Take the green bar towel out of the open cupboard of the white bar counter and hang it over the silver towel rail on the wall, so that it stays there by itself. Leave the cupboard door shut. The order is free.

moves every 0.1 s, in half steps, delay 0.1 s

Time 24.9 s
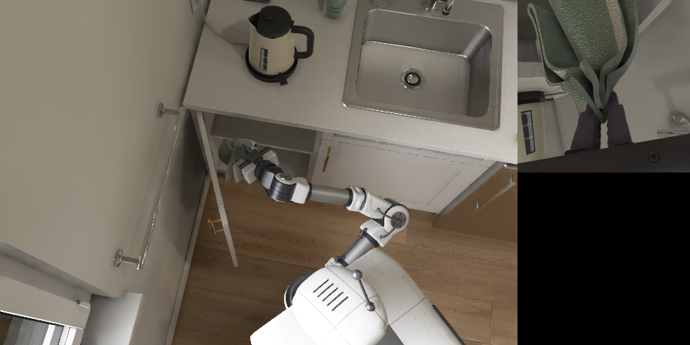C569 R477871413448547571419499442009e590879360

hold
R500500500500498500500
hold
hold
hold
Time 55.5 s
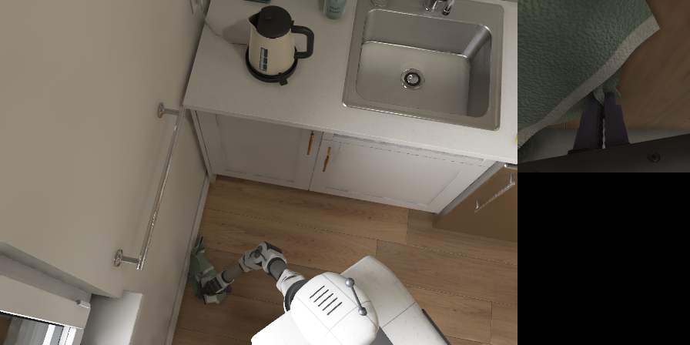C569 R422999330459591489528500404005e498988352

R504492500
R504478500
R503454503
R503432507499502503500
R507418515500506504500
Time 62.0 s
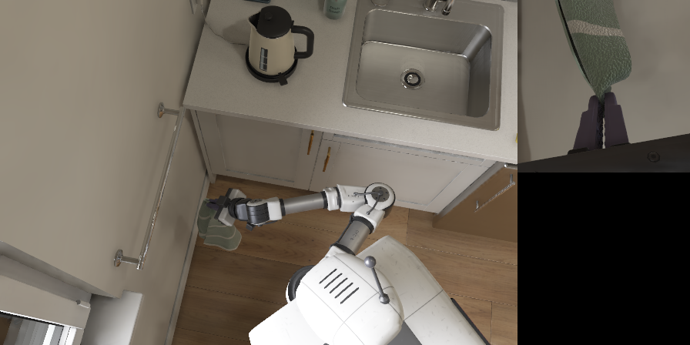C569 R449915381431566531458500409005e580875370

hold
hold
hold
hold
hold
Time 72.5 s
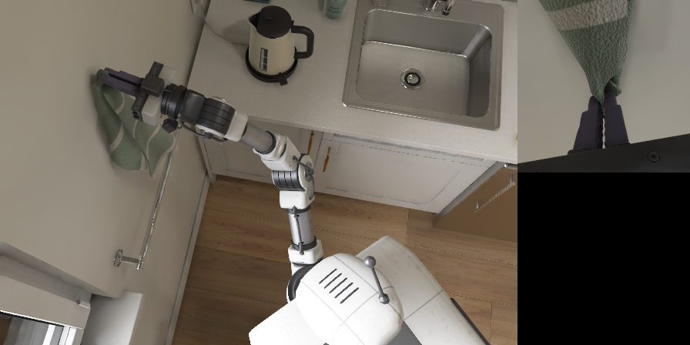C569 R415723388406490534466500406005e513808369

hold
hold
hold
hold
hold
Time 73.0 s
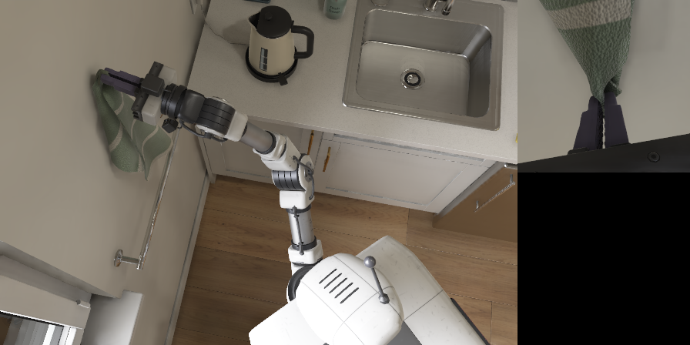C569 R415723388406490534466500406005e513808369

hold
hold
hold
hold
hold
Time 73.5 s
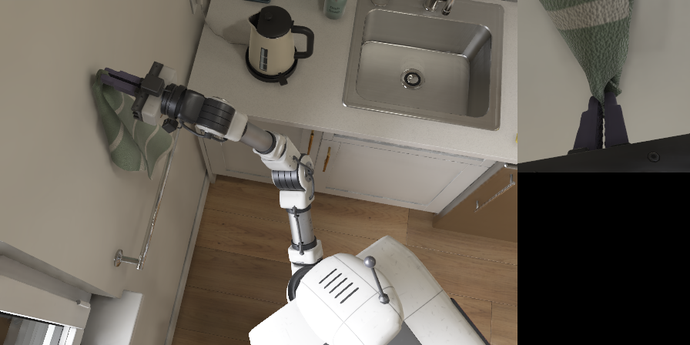C569 R415723388406489534466500406005e513808369

hold
hold
hold
R498510501501500502500
R495524503
R492544506502500504500
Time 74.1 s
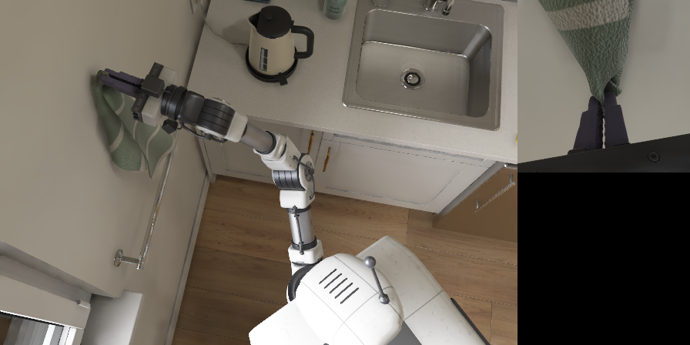C569 R415724388407489534466500406005e513809370

R492558506503502505500
R492566502
R491566495502500504500e517552532
R492562486e513548527
R491558480501502502500e512540521
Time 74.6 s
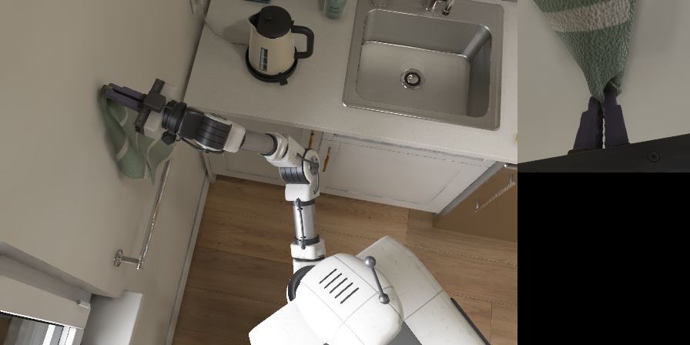C569 R412739388407485535465500406005e518820378

R492554473
R492554468
R493554470
R495554469
R495556474499500498500
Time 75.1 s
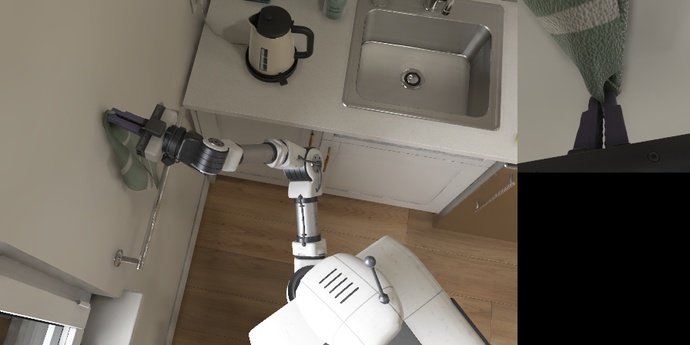C569 R411754381408484536464500407005e521829382

R495560480498500496500e505530511
R498564490497500495500e508534512
R500568496497500493500e512536512
R503570507496500491500e518536511
R504572518495500489500e522536510
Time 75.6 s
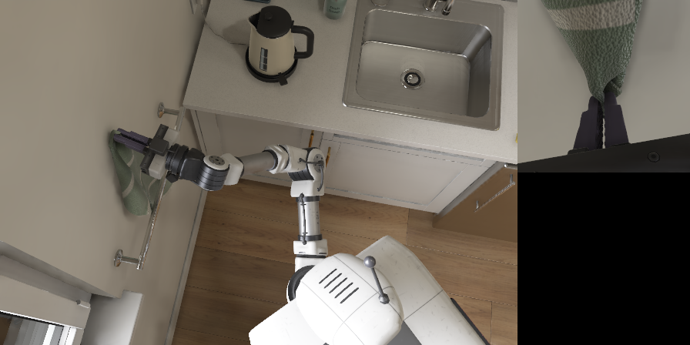C569 R410770377407488536464500407005e524837385

R505572526497500488500e526534508
R506570528497498488500e526538508
R508568527494498487500e525534506
R508562527495500489500e522534505
R505546520496500491500
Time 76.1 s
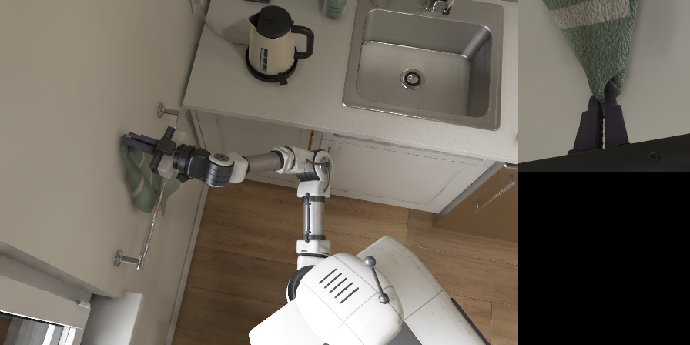C569 R412787383407498535465500406005e530847388

R502530514
R501514506
R501504502499500498500
hold
hold
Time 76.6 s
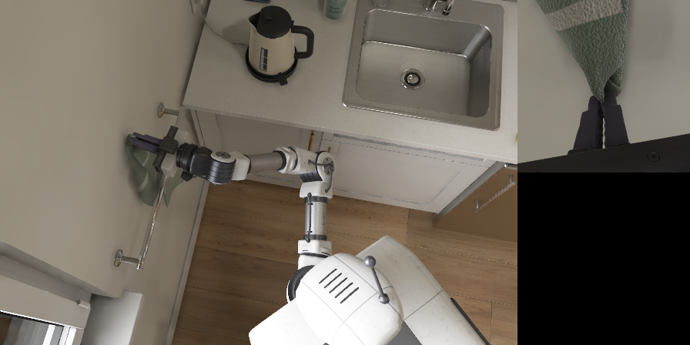C569 R413794386407503535465500406005e532851388

hold
hold
hold
hold
hold
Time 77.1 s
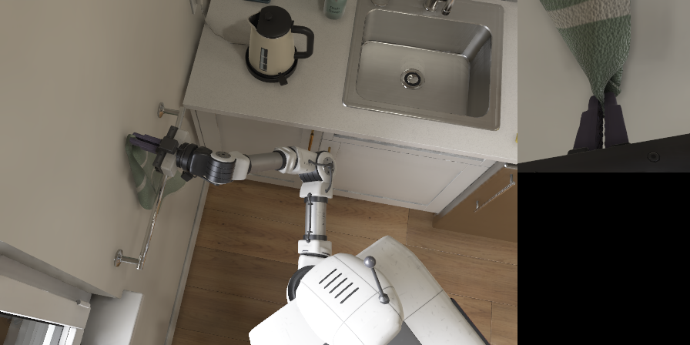C569 R413794386407504535465500406005e532851388

hold
hold
hold
hold
hold
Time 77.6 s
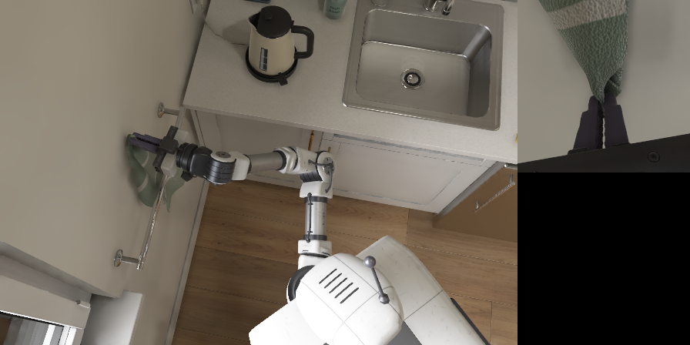C569 R413794386407504535465500406005e532851388

hold
hold
hold
hold
hold
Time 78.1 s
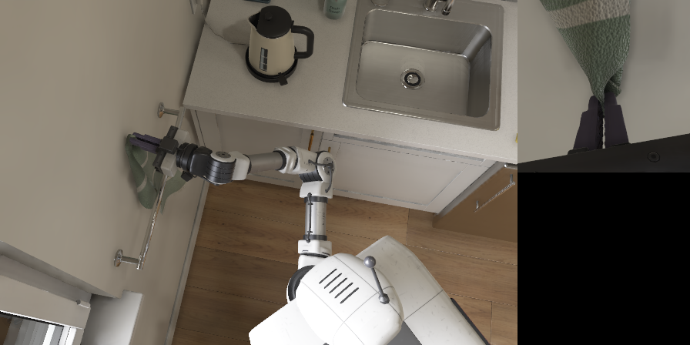C569 R413794386407504535465500406005e532851388

hold
hold
hold
hold
hold
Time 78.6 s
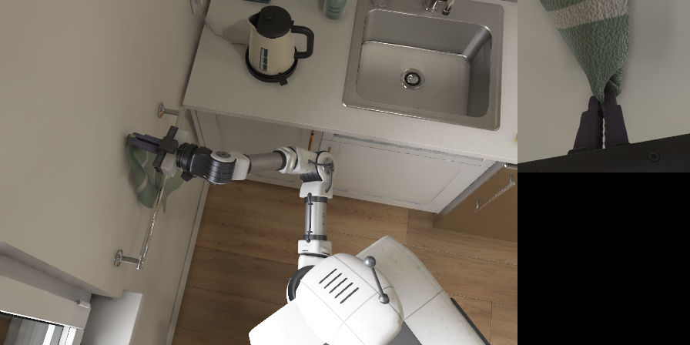C569 R413794386407504535465500406005e532851388

hold
hold
hold
hold
hold
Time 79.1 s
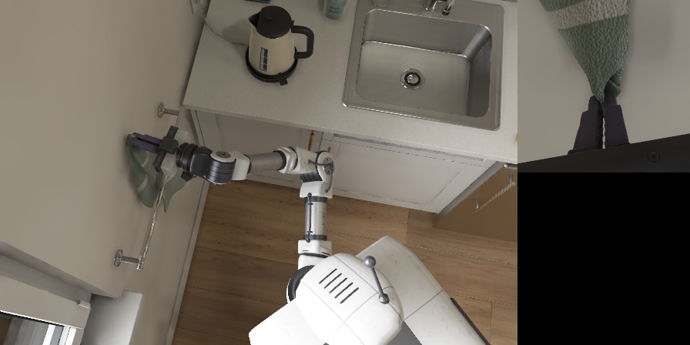C569 R413794386407504535465500406005e532851388

hold
hold
hold
hold
hold
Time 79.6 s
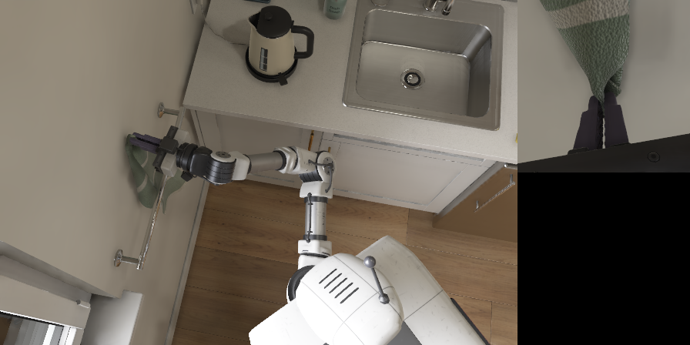C569 R413794386407504535465500406005e532851388

hold
hold
hold
hold
hold
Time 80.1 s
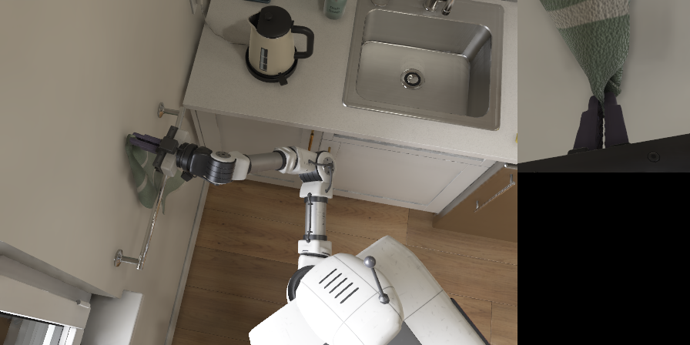C569 R413794386407504535465500406005e532851388

hold
hold
hold
hold
hold
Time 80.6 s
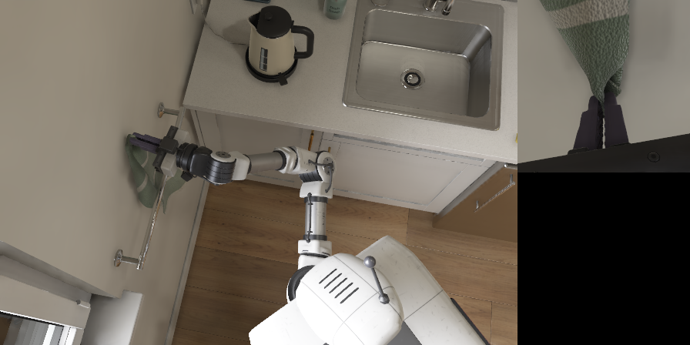C569 R413794386407504535465500406005e532851388

hold
hold
hold
R516502497
R535506495501500497500
R561508490499500494500
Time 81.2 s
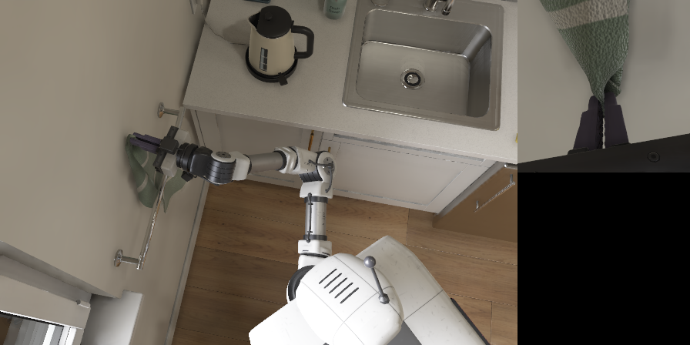C569 R414794386407504535465500406005e533851388

R580512487497500493500
R590514485496500491500
R593518486497500488500e567518487
R590524485497498488500e565522483
R588532486495498489500e564530482
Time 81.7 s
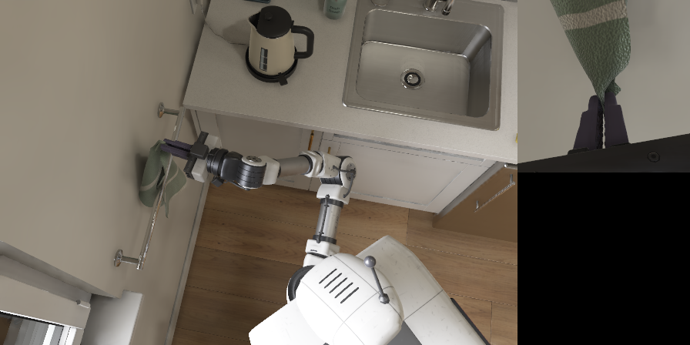C569 R432797383407509535464500407005e549854385

R585542488495500489500
R581550489496500486500
R577560491495500485500
R573566491495498485500
R565574492495498485500
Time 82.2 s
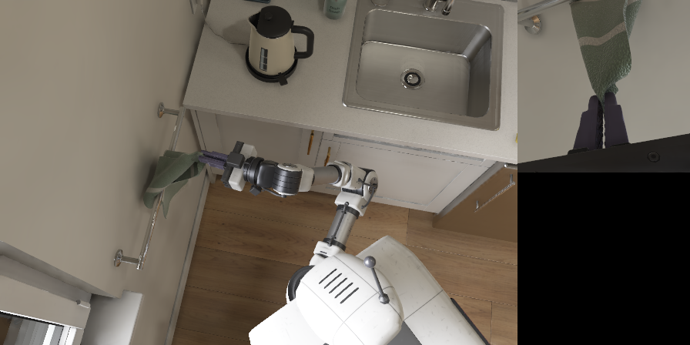C569 R454807380408520534465501406005e566864380

R557580496493500485500
R547586498493500485500
R541590499495500485500
R531594501494500483500
R524596500494500483500
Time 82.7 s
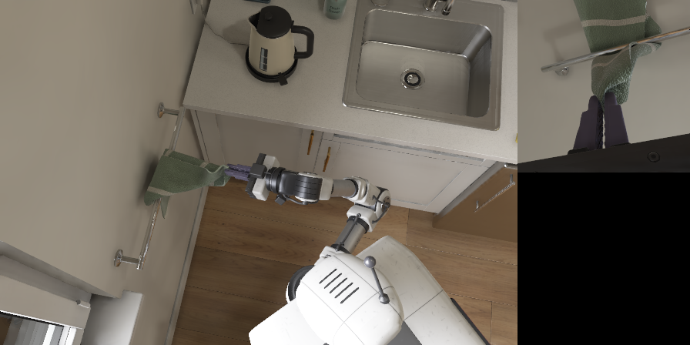C569 R470830378412534532466500406005e578880371

R514598502495500485500
R504598505495500485500
R492598506493500485500
R483594506493500485500
R475590507495500485500
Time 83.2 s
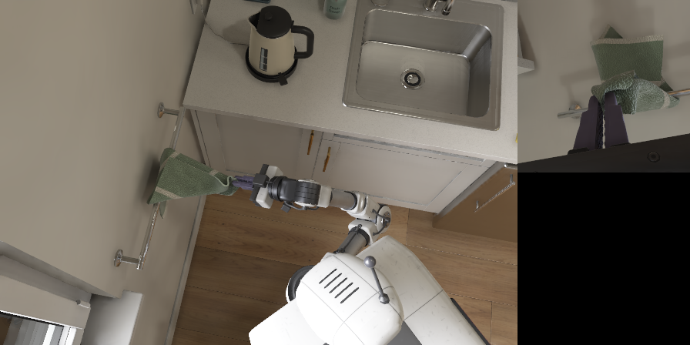C569 R473856379417547530466500406005e580897363

R468586508496500486500e476538496
R462580509497500488500e471538500
R458572510496500491500
R456560509
R454554510498500496500
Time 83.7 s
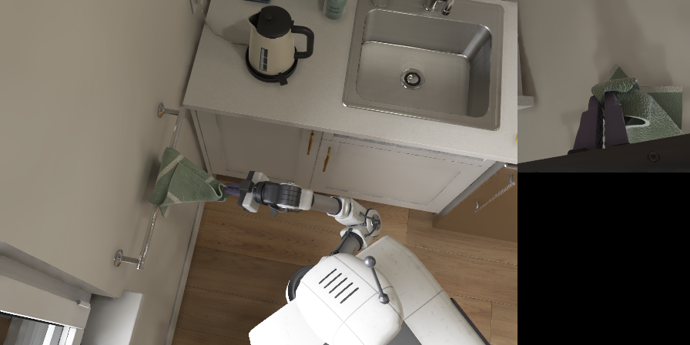C569 R464877381423557528466500406005e574907361

R452548511
R451542509
R453538508
R458534508
R468524506
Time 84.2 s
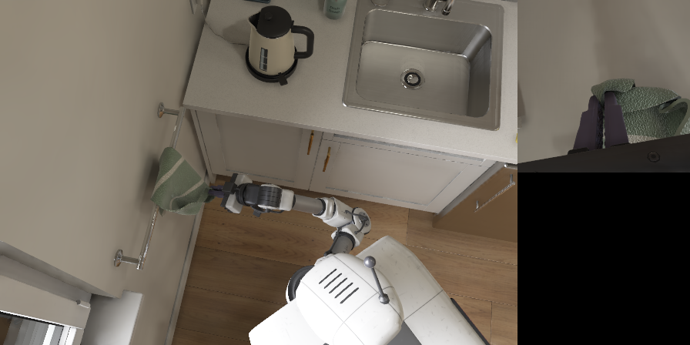C569 R452890383424558527467500406005e567913363

R479514503
R492506502
R498502501
hold
hold
